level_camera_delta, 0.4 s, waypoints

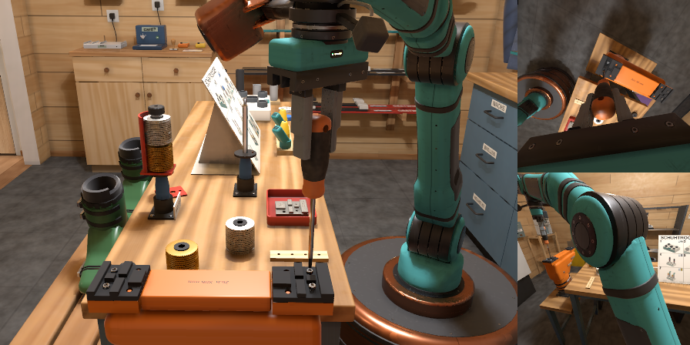R 67 172 518, 0 100 1, -79 1 -62, 31. Camera 1292, 0 37 93, 100 -1 0

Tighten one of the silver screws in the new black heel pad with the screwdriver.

R499501499499386501490
